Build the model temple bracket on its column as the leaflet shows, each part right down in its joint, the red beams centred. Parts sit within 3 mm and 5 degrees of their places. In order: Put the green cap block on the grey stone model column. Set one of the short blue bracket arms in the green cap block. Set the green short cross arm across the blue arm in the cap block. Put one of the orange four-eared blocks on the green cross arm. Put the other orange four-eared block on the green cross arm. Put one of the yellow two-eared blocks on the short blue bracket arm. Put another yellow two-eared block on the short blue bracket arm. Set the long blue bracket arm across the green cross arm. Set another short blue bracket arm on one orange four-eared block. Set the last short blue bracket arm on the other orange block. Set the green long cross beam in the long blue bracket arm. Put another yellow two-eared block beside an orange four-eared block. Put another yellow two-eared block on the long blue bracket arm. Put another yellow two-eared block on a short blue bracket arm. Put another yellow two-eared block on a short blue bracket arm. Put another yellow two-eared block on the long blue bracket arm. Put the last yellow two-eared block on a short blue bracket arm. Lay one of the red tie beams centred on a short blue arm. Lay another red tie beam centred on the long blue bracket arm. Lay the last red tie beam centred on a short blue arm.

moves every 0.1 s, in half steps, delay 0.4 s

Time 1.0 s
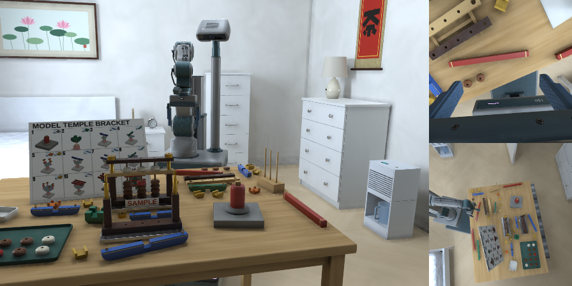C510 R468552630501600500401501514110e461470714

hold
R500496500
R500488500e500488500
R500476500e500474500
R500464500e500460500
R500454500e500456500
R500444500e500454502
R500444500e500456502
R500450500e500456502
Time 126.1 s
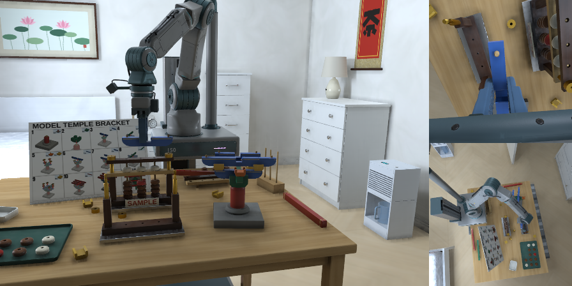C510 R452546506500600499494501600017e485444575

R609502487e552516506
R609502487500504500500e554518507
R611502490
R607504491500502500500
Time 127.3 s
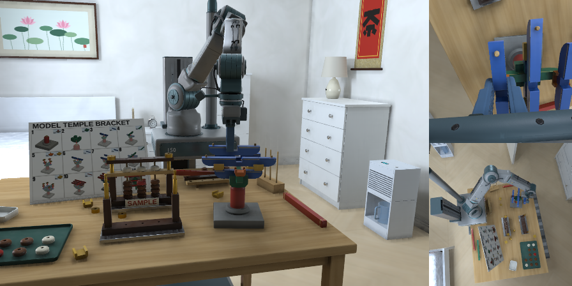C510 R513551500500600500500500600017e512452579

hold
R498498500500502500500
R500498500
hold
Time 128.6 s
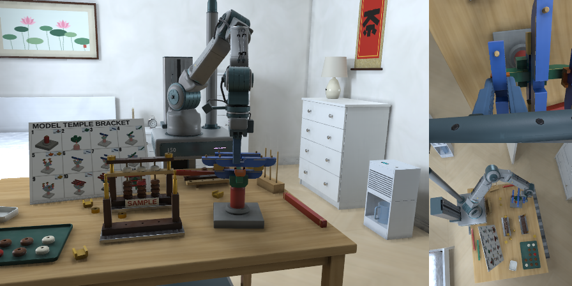C510 R517559500499600499501501600017e516456577

R500506500
R500508500
R498508500
hold
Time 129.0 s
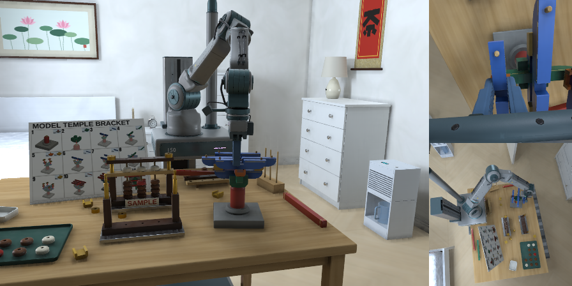C510 R517560500499600499501501600017e516457577

R500502500
hold
hold
hold
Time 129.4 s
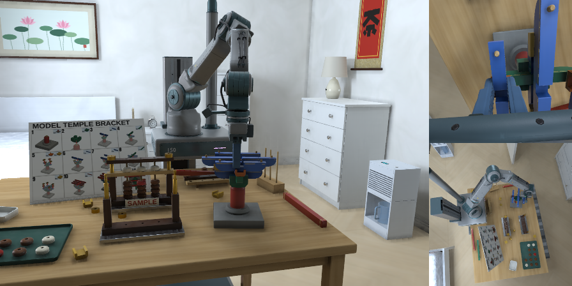C510 R517562500499600499501501600017e517458576

R500500500500500500515
R500500500500500500514
hold
hold
hold
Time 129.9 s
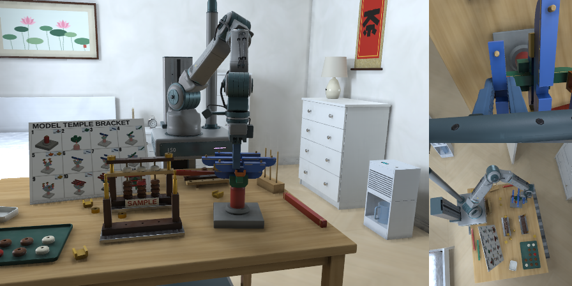C510 R517562500499600499501501600018e517458576

hold
R500488502
R500474502
R498460502
R496450500
R488440503
R477434508500498500500
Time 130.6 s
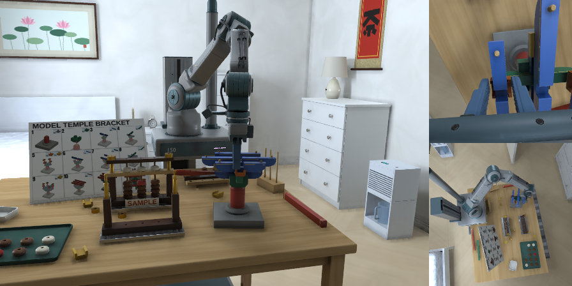C510 R517562500499600499501501600031e517458576

R454438518
R431450526500498500500
R413466535e461462531
R404476538502498500500
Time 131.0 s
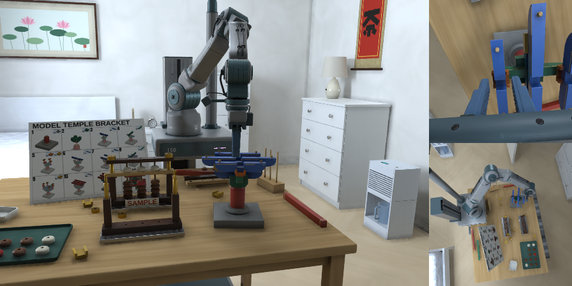C510 R516552500499600499501501600031e514453580

R400484540502496500500
R398488539
R396490541500496500500
R398488539
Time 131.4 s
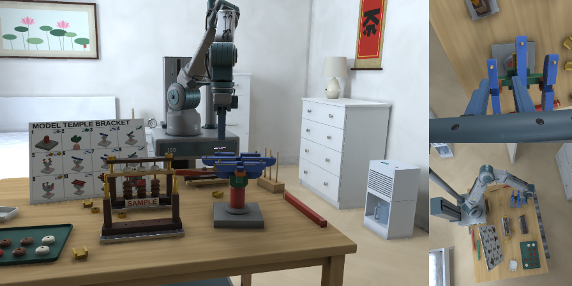C510 R503542505500600498499502600031e507445586

R398488539500496502500
R396488539
R398488539500496500500
R398488539
